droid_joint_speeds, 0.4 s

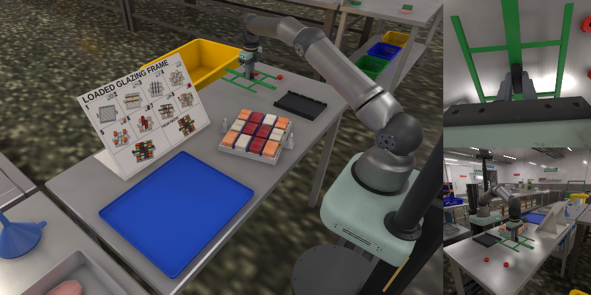R joints 16 64 -15 41 14 76 -23, 709 -253 85, 0 0 -100, -5 -100 0, 16. Torso joints 521. Base. Camera -11 815 749, 49 -58 -65, -77 -63 -1

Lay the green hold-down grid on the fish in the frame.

[-0.30, -0.68, -0.04, 1.13, -0.06, -0.43, -0.14, 0.91, -0.002, 0.000, 0.000, 0.000]
